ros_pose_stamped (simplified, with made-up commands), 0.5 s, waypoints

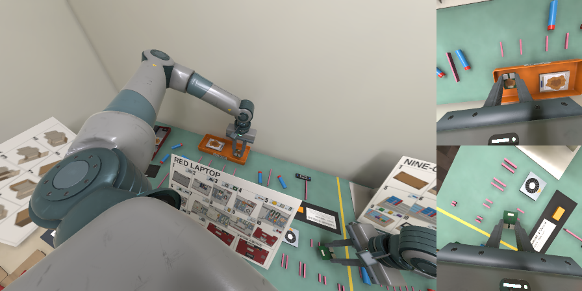R 409 -217 39, -3 14 -99, 76 65 7, 32. L 543 277 63, 0 0 -100, -32 95 0, 32. Base. Head 40 49. Camera 116 50 660, 50 43 -75, 64 -76 0
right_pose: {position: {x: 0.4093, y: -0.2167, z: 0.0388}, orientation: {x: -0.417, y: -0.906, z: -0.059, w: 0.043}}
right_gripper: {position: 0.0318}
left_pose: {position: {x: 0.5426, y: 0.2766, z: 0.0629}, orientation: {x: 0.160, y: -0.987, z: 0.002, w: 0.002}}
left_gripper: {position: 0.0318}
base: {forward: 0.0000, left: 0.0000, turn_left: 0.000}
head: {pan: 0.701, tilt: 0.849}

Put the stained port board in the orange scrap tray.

right_pose: {position: {x: 0.4088, y: -0.2163, z: 0.0394}, orientation: {x: -0.417, y: -0.906, z: -0.059, w: 0.043}}
right_gripper: {position: 0.0003}
left_pose: {position: {x: 0.5449, y: 0.2720, z: 0.0595}, orientation: {x: 0.152, y: -0.988, z: 0.004, w: 0.001}}
left_gripper: {position: 0.0002}
